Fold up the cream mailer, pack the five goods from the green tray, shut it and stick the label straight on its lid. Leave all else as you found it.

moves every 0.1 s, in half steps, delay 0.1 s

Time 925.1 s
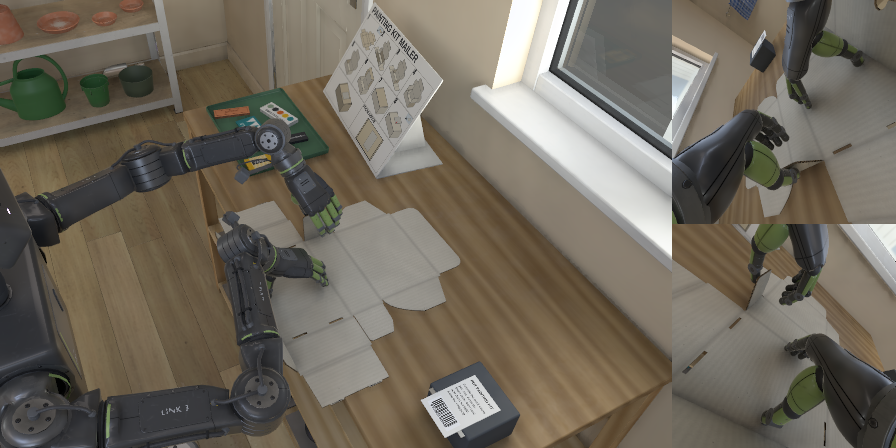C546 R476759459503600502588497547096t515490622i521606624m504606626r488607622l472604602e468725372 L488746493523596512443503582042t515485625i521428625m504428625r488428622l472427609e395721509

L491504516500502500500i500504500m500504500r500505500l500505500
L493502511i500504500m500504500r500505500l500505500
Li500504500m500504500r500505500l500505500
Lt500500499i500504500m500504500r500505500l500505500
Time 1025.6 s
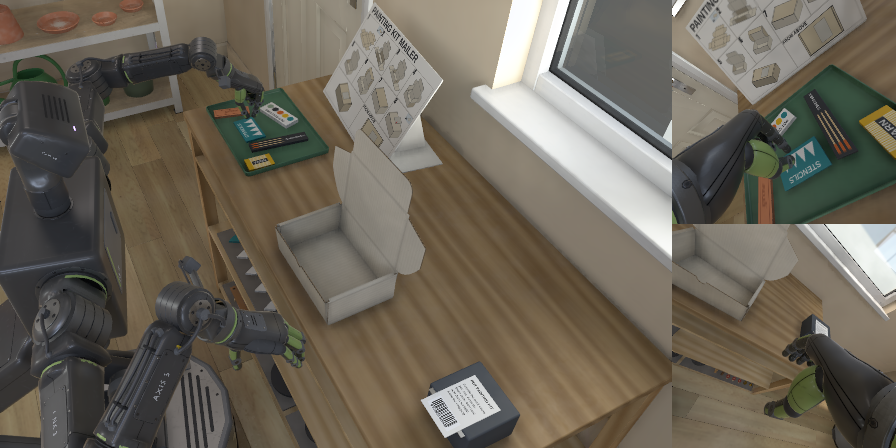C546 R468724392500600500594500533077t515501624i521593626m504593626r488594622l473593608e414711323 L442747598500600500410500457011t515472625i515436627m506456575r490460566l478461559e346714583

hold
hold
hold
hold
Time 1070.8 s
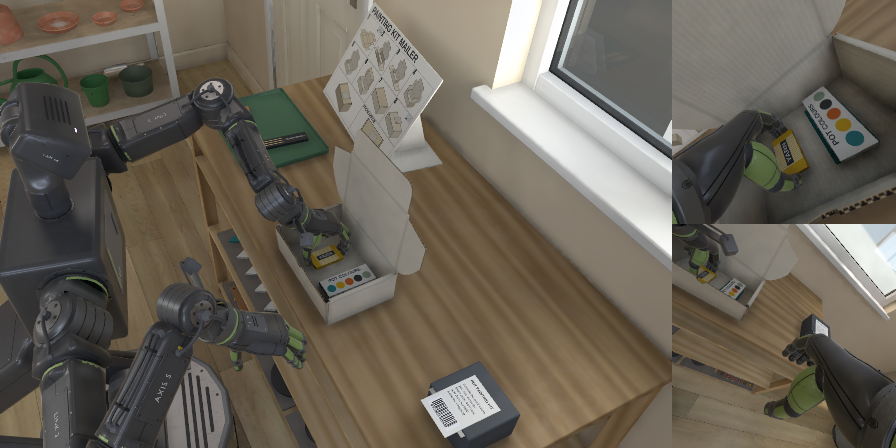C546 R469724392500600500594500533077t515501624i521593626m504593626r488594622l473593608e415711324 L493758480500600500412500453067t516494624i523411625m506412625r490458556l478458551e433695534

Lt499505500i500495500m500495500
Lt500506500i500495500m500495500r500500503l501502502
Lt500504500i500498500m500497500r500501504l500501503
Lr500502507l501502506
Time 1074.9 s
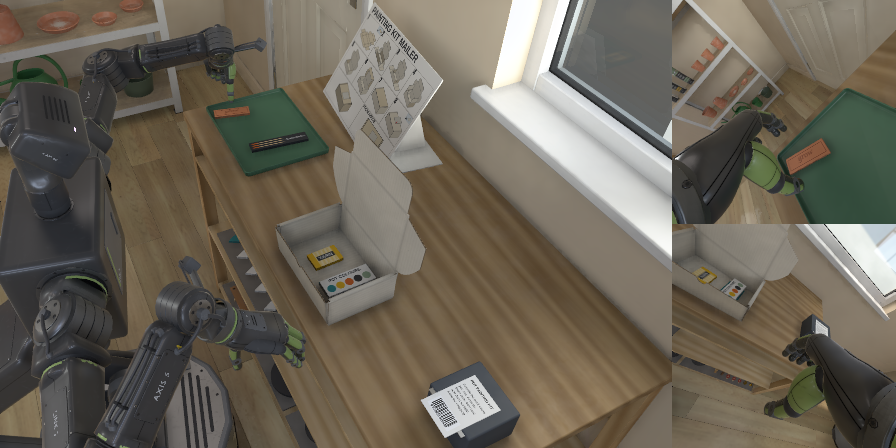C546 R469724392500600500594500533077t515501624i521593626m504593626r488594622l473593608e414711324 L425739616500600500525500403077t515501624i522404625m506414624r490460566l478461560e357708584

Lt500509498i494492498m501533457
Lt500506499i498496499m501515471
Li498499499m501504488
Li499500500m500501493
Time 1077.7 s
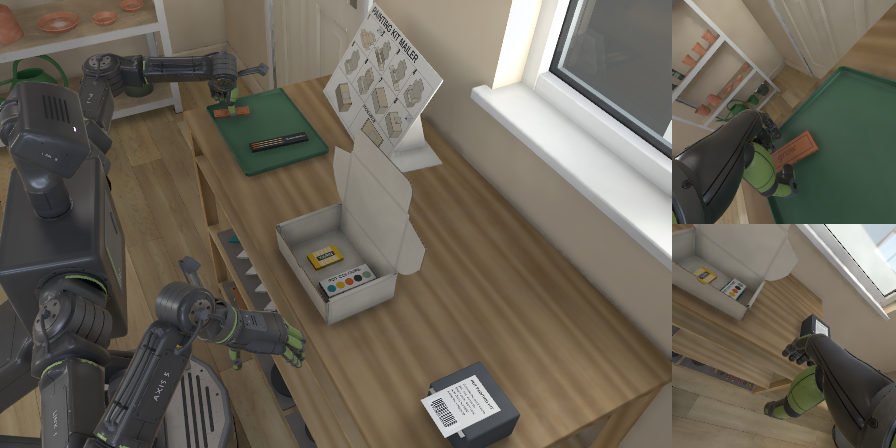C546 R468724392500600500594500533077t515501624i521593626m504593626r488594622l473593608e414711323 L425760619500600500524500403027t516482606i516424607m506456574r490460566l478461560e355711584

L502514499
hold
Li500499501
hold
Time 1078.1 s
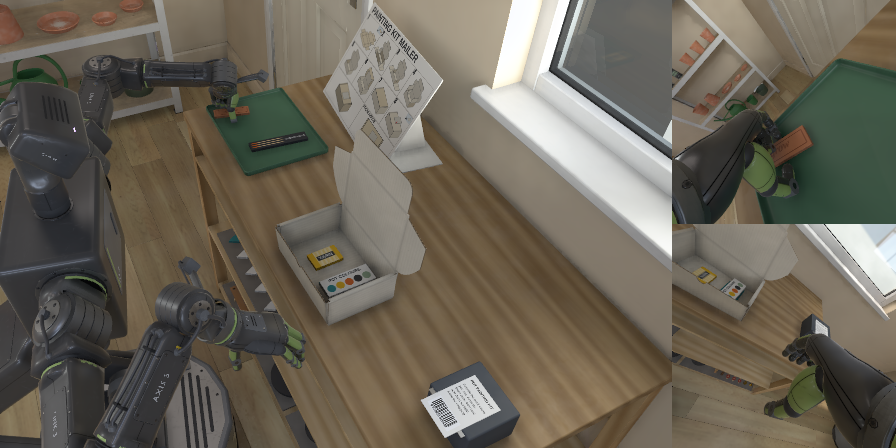C546 R468724392501600500594500533077t515501624i521593626m504593626r488594622l473593608e414711323 L425762618501600501524500403026t516482606i516425607m506456574r490460566l478461560e355711584

Lt501495500i500504501
hold
Li501505500
L500504500i500505500
L499504498
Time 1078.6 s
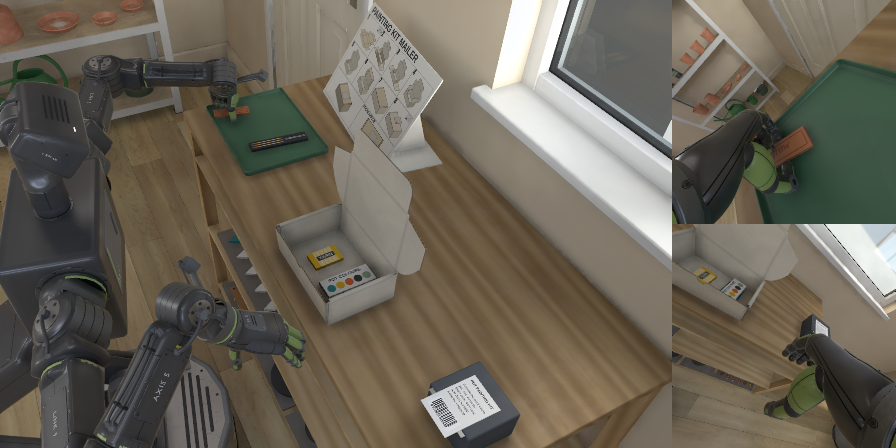C546 R468724392501600500594500533077t515501624i521593626m504593626r488594622l473593608e414711324 L425763619501600501524500403020t517478606i517429607m506456574r490460566l478461560e355711584

Lt500499500i500502501
L500504500t500502500i500501500l501500499
Lt500499499i501503499m500500498r500499498l501500498
Lt500496499i501505499m500500497r500500497l501500497
Lm500500497
Lt500495499i500506499m500500497r500500497l501500497
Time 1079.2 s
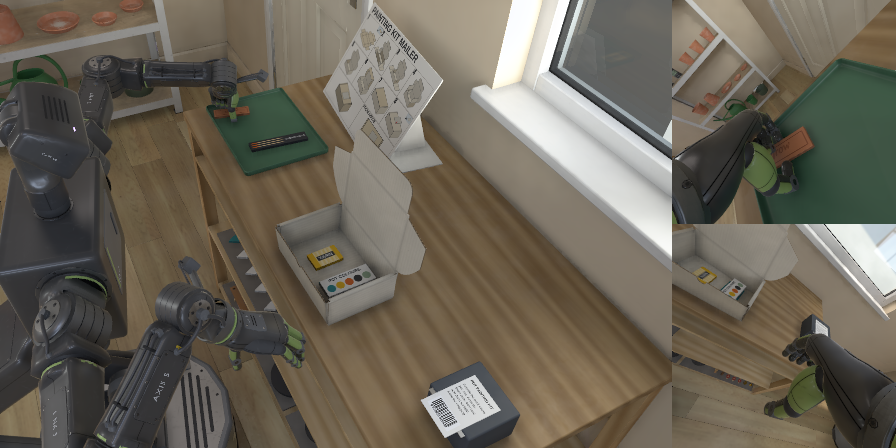C546 R468724392501600500594500533077t515501624i521593626m504593626r488594622l473593608e414711324 L425763619501600500524500403018t517477605i518432606m506456572r490460564l479461558e355711584

L500502500t500495499m500500497r500500497
L500492500m500500497l501500498
L500476500m500500497r500500497l500500498
L500446500500506500500
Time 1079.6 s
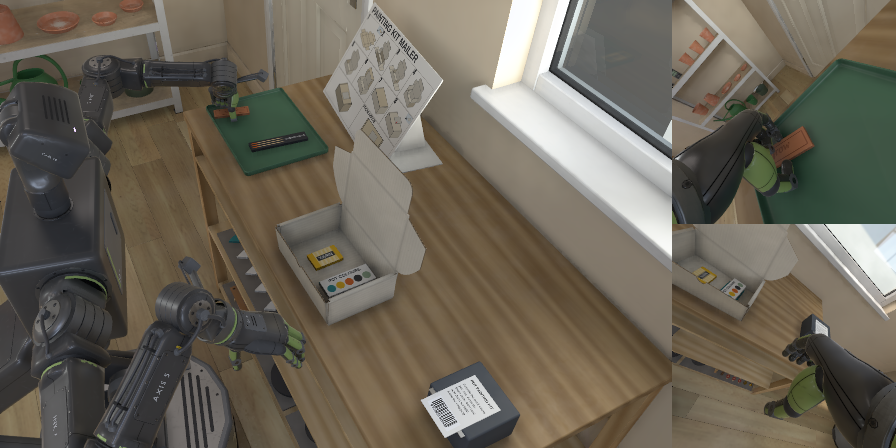C546 R468724392500600500594500533077t515501624i521593626m504593626r488594622l473593608e414711323 L425762619501600500524500403017t517476606i517431607m506456569r490460561l480461555e355711584

L501420496500516500500m500500497r500499497l500500498
L506400481500526500500
L514394461501534502500i501507497m500500497l500499498
L530418431501536502500m500499498r499499499
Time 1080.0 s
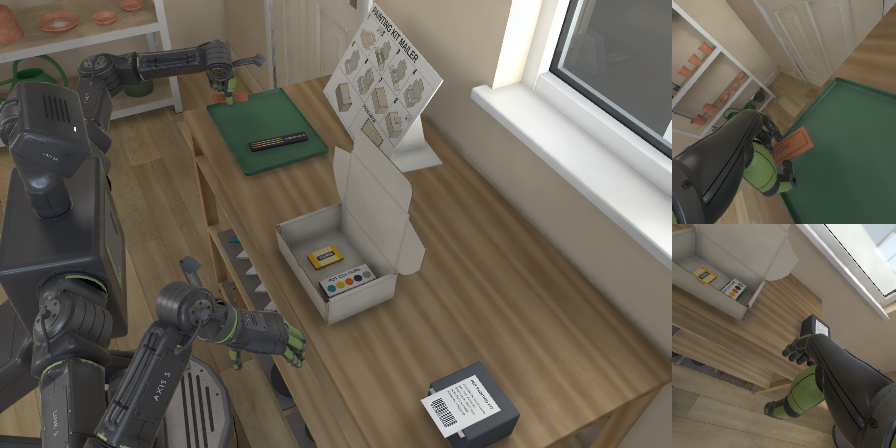C546 R468724392500600499594500533077t515501624i521593626m504593626r488594622l473593608e414711324 L426744616501600500510500401017t517476606i517431608m506456565r491459558l479461553e353710584

L542454406500536500500
L551482388500534500500e523474499
L553496383500530500500m500499499r500499499l500499499
L553496383500530500500
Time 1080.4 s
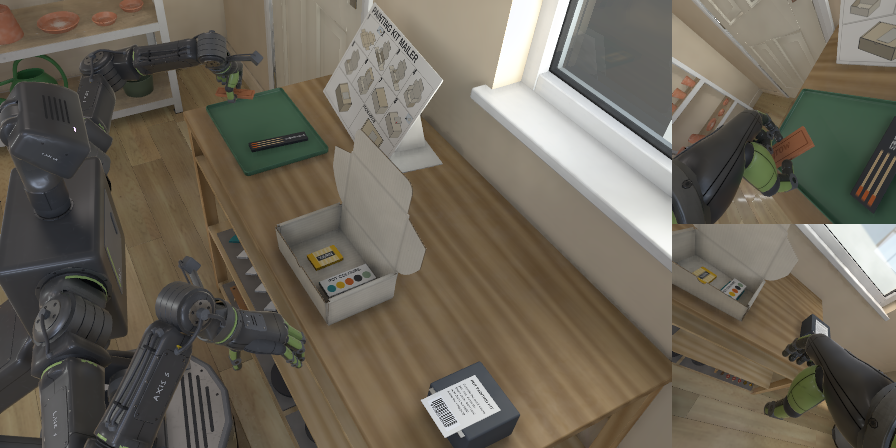C546 R468724392500600499594500533077t515501624i521593626m504593626r488594622l473593608e415711324 L435735595501600501484501401018t517476607i517431607m506455563r490459557l479460552e359705584

L552498385498530501500
L550498386498530501500
L547496383498530501500
L545494384498530501500e566460482
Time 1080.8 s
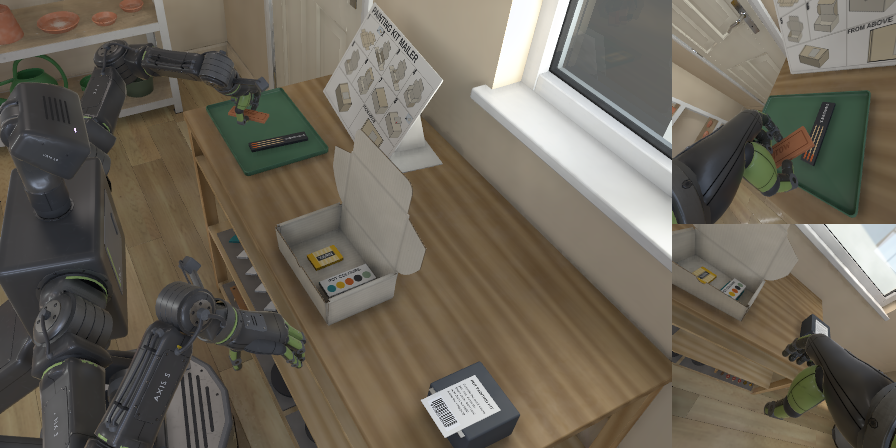C546 R469724392500600499594500533077t515501624i521593626m504593626r488594622l473593608e415711324 L446735570501600501462501407018t517476607i517431607m506455563r490458556l478459551e372698582

L546494385498530501500e568458477
L548494385500530500500e575462471
L550496384500530500500e580464462
L552494385497530499500
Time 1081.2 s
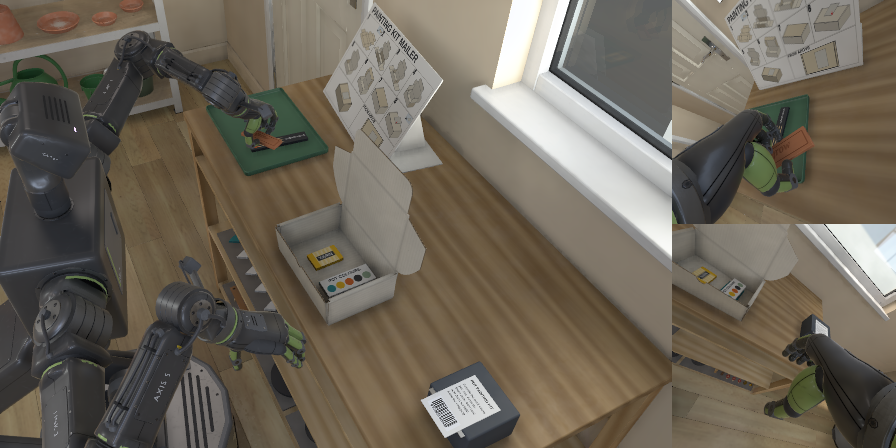C546 R469724392500600499594500533077t515501624i521593626m504593626r488594622l473593608e414711324 L457734545500600501442501419018t517476607i517431607m506455563r490458556l478459551e388689575

L555490389497530499500
L556494390500528500500
L561500393499526498500e578480438
L562504397497524499500e574484433
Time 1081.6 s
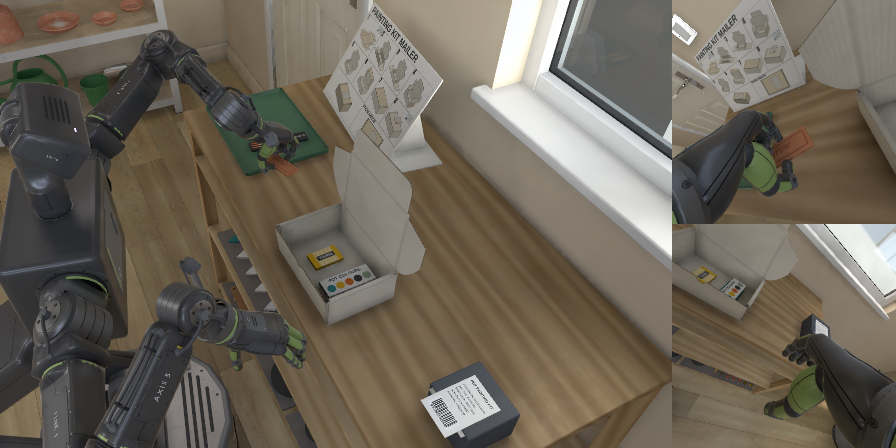C546 R469724392500600500594500533077t515501624i521593626m504593626r488594622l473593608e414711324 L469733520500600501426501433018t517476607i517431607m506455563r490458556l478459551e406684563

L563502399497520499500e573492427
L564500396499518498500e572496419
L565500398499516498500e566500414
L564506407499514498500e557506418
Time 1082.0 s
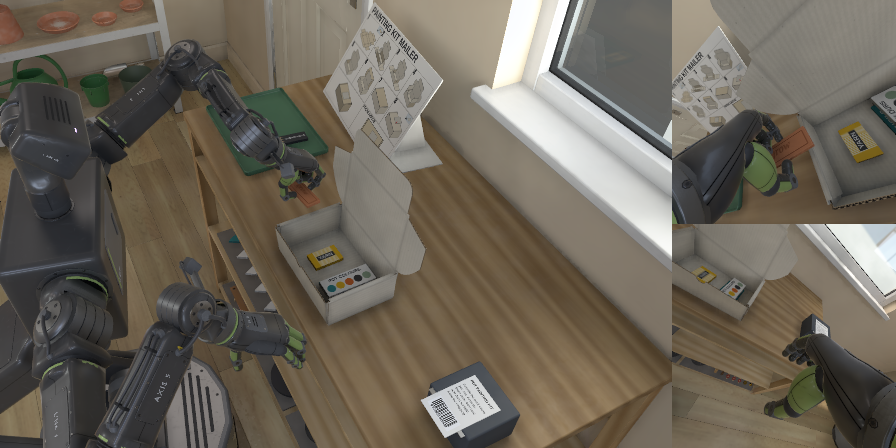C546 R469724392500600500594500533077t515501624i521593626m504593626r488594622l473593608e414711324 L482734500500600500417500444018t517476607i517431607m506455563r490458556l478459551e419683550

L556524422499514498500e548516429
L538552449499510498500
L521580476499504498500
L509596495
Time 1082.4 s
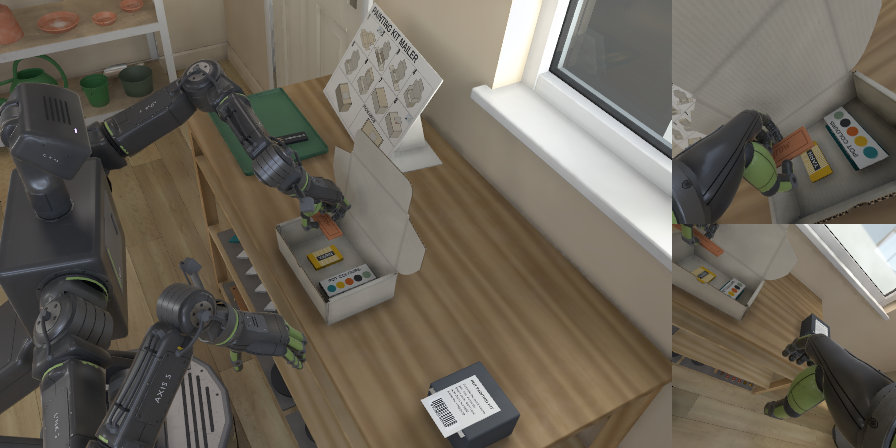C546 R469724392500600500594500533077t515501624i521593626m504593626r488594622l473593608e415711324 L494742482500600500412500452018t517476607i517431607m506455563r490458556l478459551e431689535

L501594502e515544499
L496568501
L497540497
L497516499
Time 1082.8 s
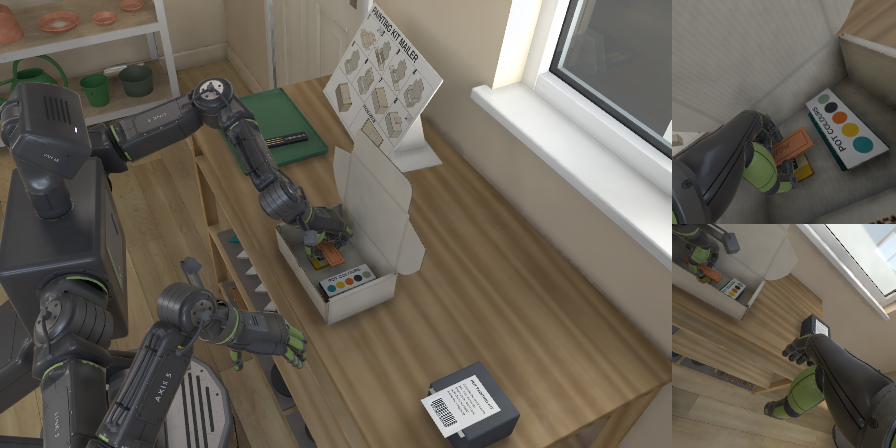C546 R469724392500600500594500533077t515501624i521593626m504593626r488594622l473593608e415711324 L495760481500600500412501452018t517476607i517431607m506455563r490458556l478459551e433697534

hold
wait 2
L499498503
hold
hold
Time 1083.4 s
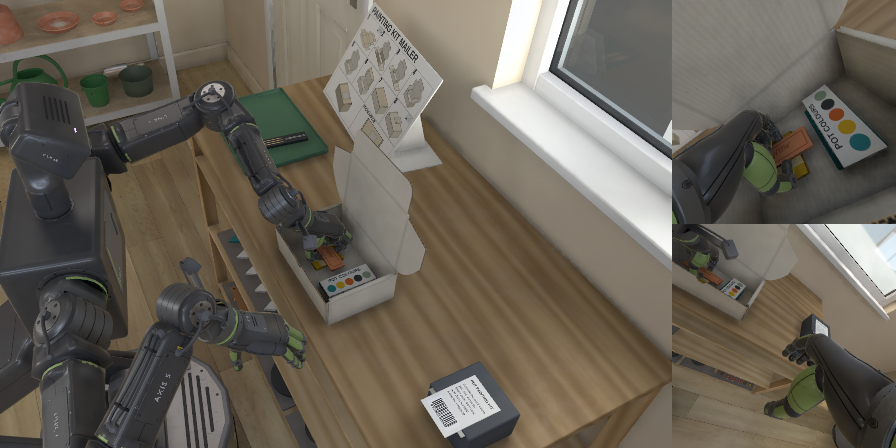C546 R469724392500600500594500533077t515501624i521593626m504593626r488594622l473593608e415711324 L495760481501600500412501452018t517476606i517431607m506455563r490458556l478459551e433697534

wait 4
L498498501
Lt500497499i501505499r500499500
Lt500499500i500502500r500499500
Lt500501500i500499500r500501500
Lt500504501i500496500r500501500
Lt499506501i499494500m500500501
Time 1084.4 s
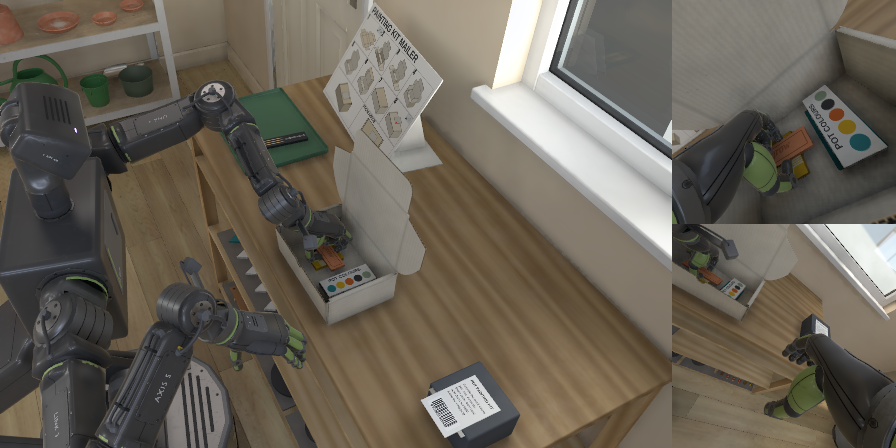C546 R469724392500600500594500533077t515501624i521593626m504593626r488594622l473593608e415711324 L495760481501600500412501452019t517477607i517430608m506455563r490458556l478459551e433697534

Lt498507500i499493500m500501505r500501502l501502502
Lt497506500i499496500m500501506r500501506l500502505
Lt498504499m500500506
L498490501t500503499m500500506
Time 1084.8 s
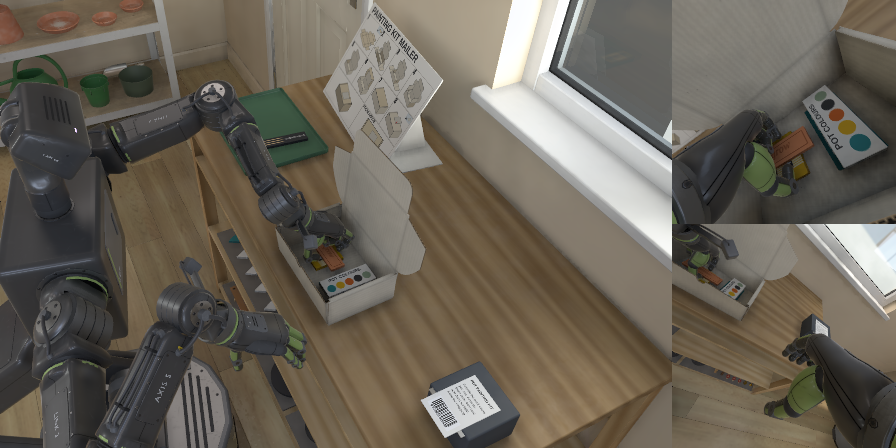C546 R469724392500600500594500533077t515501624i521593626m504593626r488594622l473593608e415711324 L495760481501600500412501452028t515483607i516424607m506456568r490459560l478461554e433697534

L498458501500502500500t501502499m500501505r500500502l500499503
L497420503500504500500t502499499m500501504r500500502l500499503
L492392507500508500500t501498500
L483390518500512500500r500500502e470446523
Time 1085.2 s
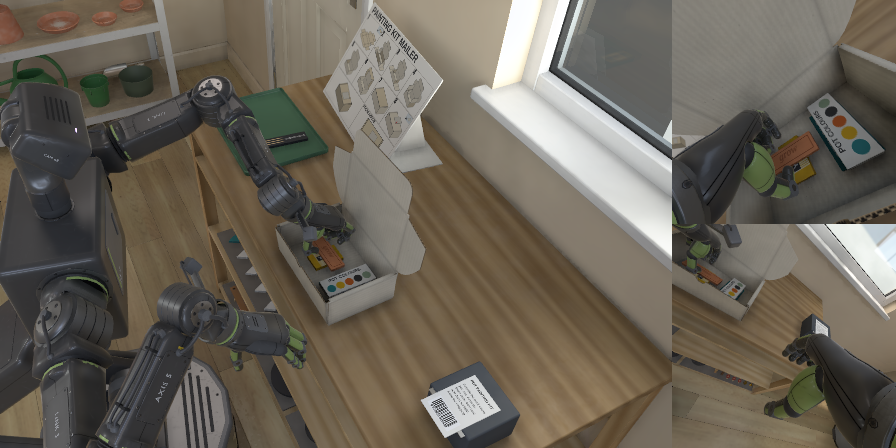C546 R469724392500600500594500533077t515501624i521593626m504593626r488594622l473593608e415711324 L495749481500600500411500454028t516483607i516424607m506456573r490459563l478460558e431690536

L463418548500522500500r500500502e451460563
L445454580500532500500l501501501e433486601
L434482600500534500500e417508617
L434500605500536500500e407524613
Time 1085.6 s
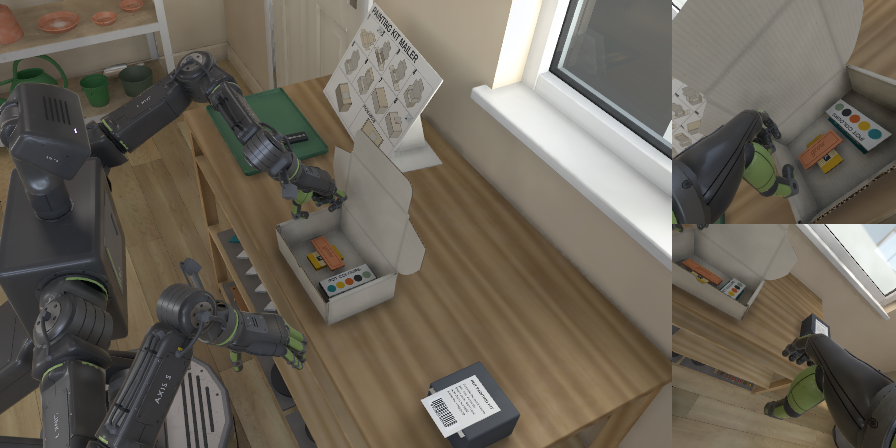C546 R469724392500600500594500533077t515501624i521593626m504593626r488594622l473593608e415711324 L488734490501600500405501468027t516482607i516424607m506456574r490460565l478460559e421685548

L434506606501538502500e395536609
L437504608501540502500e387544597
L448502610499542503500e386550581
L460502615499546503500e390548562
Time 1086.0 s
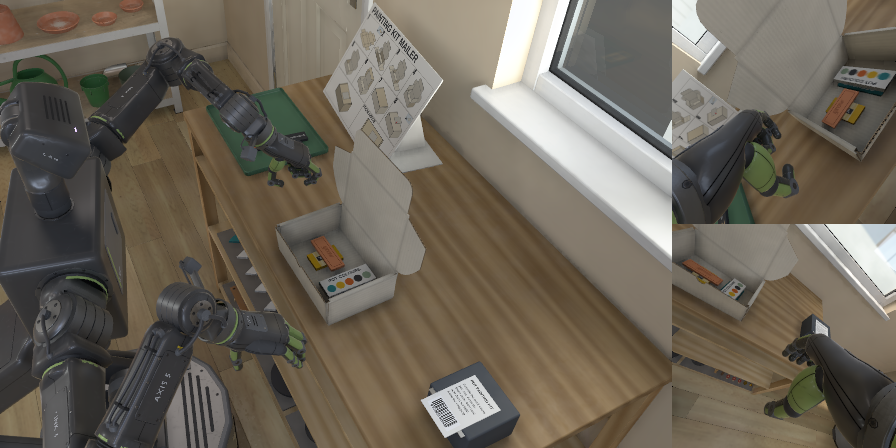C546 R469724392500600500594500533077t515501624i521593626m504593626r488594622l473593608e414711324 L474735513501600501400501496027t516482607i516424607m506456574r490460566l479461559e399692571

L472506617500550500500
L481508618502552499500
L483508620502554499500
L483506620500556500500
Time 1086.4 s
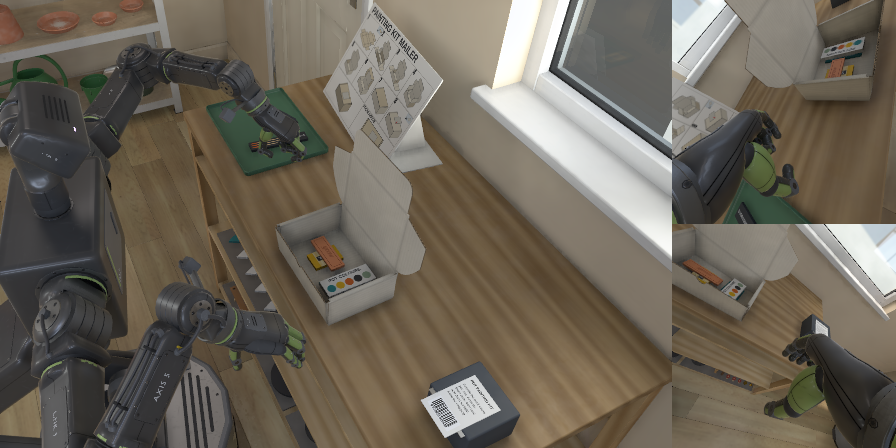C546 R469724392500600500594500533077t515501624i521593626m504593626r488594622l473593608e414711323 L467736538501600500405501532027t516482607i516424607m506456574r490460566l479461559e378703582

L484504621501554502500
L486504623502554499500
L488506620502556499500e532498494
L491516611502556499500
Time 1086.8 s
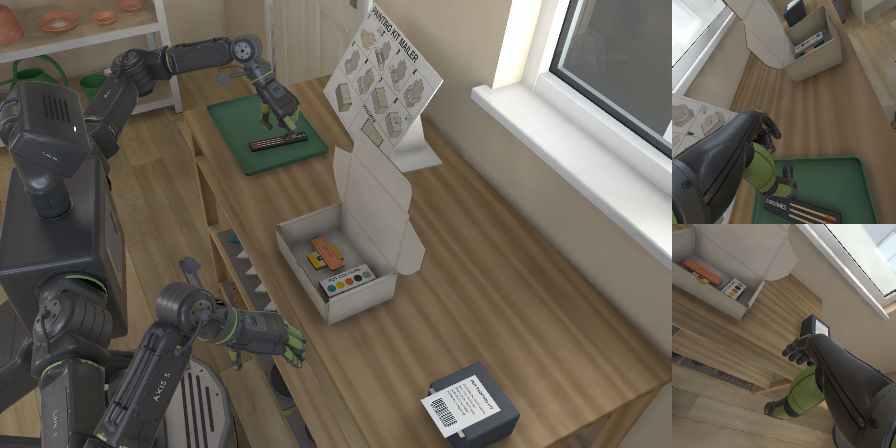C546 R469724392500600500594500533077t515501624i521593626m504593626r488594622l473593608e414711323 L462737568501600499429501570027t516482607i516424607m506456574r490460566l479461559e377707582

L496546583502556499500
L501578554503552501500
L503570527503534501500
L500540506503516501500
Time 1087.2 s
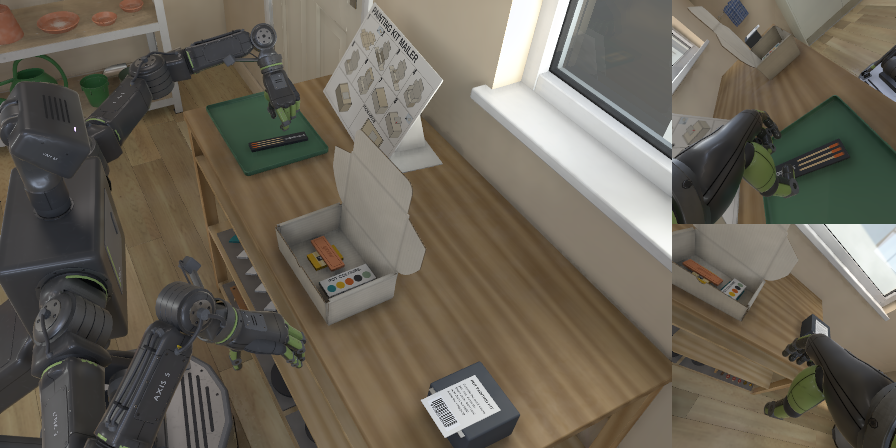C546 R469724392500600500594500533077t515501624i521593626m504593626r488594622l473593608e414711323 L462747584501600499458502591027t516482607i516424607m506456574r490460566l479461559e387709580

L497514499
L497502499
L500500500502500499500
hold
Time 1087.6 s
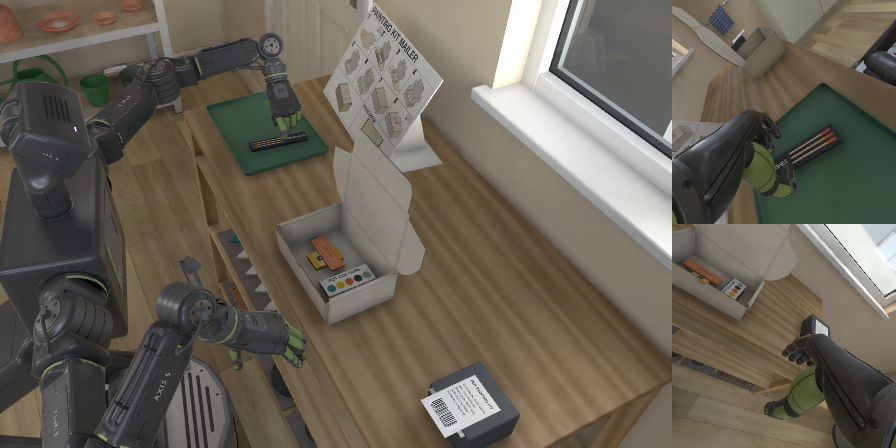C546 R469724392500600500594500533077t515501624i521593626m504593626r488594622l473593608e414711324 L462752585500600499464501593027t516482607i516424607m506456574r490460566l479461559e390711579

L499502498
L497524497
L495546497501500502500
L496546499
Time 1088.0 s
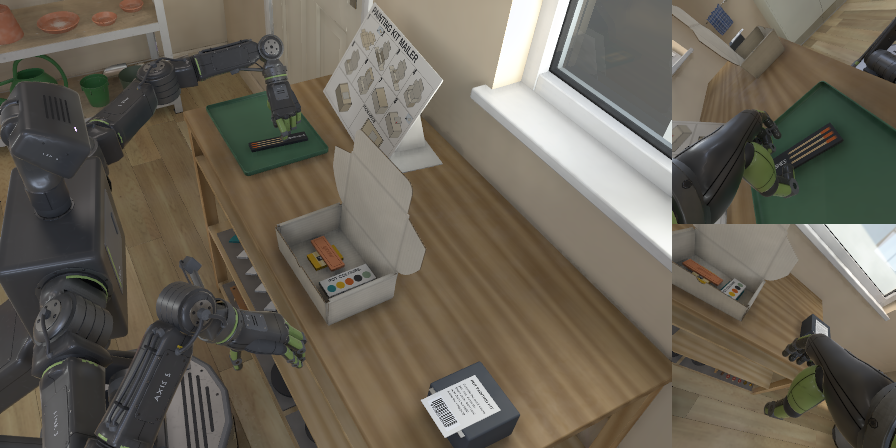C546 R469724392500600500594500533077t515501624i521593626m504593626r488594622l473593608e414711323 L461757585500600500464500593027t516482607i516424607m506456574r490460566l479461559e389713579

L497532499e497506503
L500516500
hold
hold
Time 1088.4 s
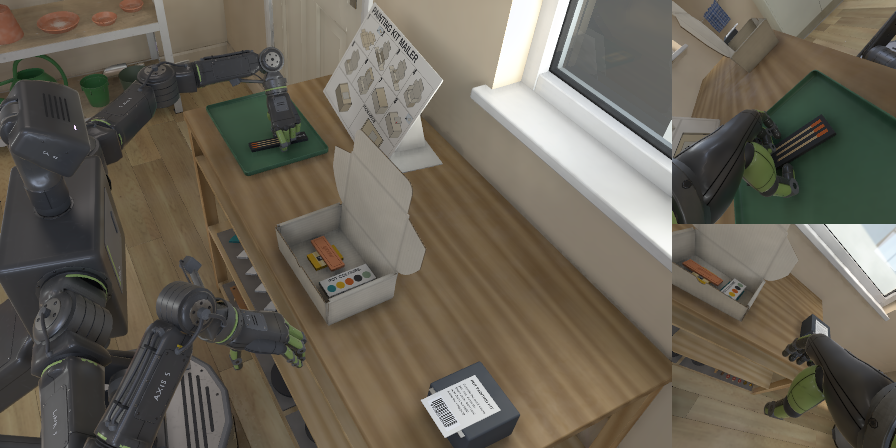C546 R469724392500600500594500533077t515501624i521593626m504593626r488594622l473593608e414710323 L461762585500600500464500593027t516482607i516424607m506456574r490460566l479461559e389714580

hold
Lt501495500i500505501
hold
L497502499
Li500505500
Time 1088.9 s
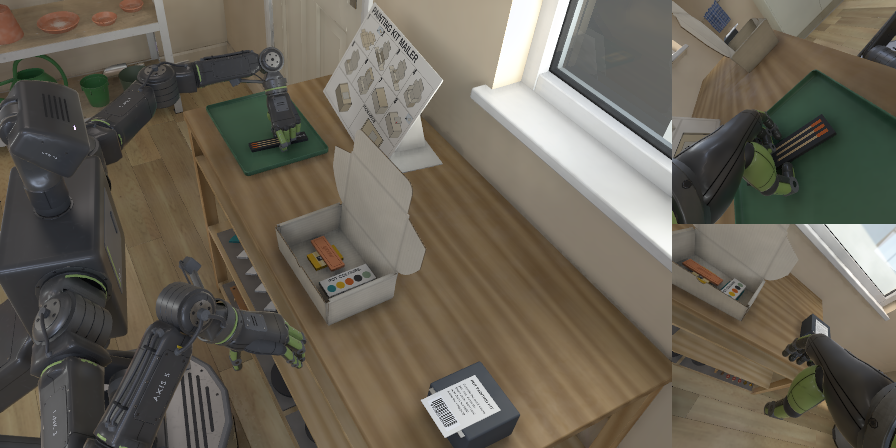C546 R469724392500600500594500533077t515501624i521593626m504593626r488594622l473593608e414710323 L461762584500600500465500593021t517478607i517428607m506456574r490460566l479461559e389714580

L496504501i500505501
Lt500499500
Lt500501500i500501500
Lt500498499i500503499m500500498r500500499l500500499
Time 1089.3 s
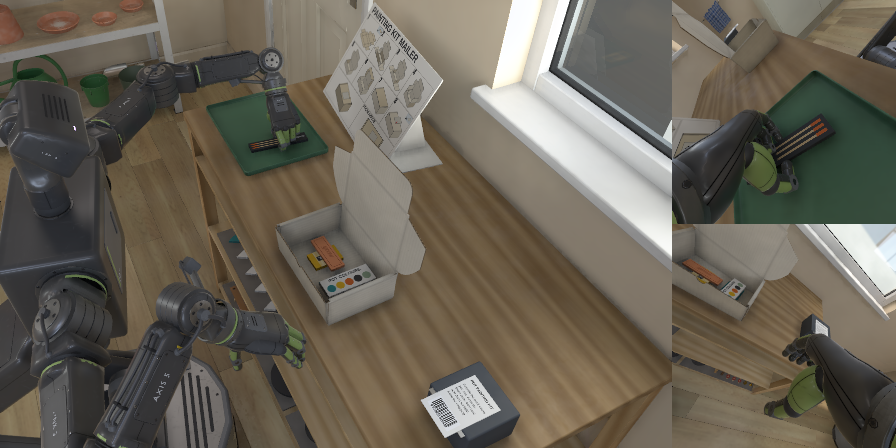C546 R469724392500600500594500533077t515501624i521593626m504593626r488594622l473593608e414710323 L461762584500600500465500593019t517478607i517431607m506456574r490460566l479461559e388714580

Lt500495498i501505498m500500497r500500497l500500497
Lm500500497l501500497
Lt501494499i501507499m500500497r500500497
L498500501m500500497r500500497l501499498
L498490501m500500497l500500498
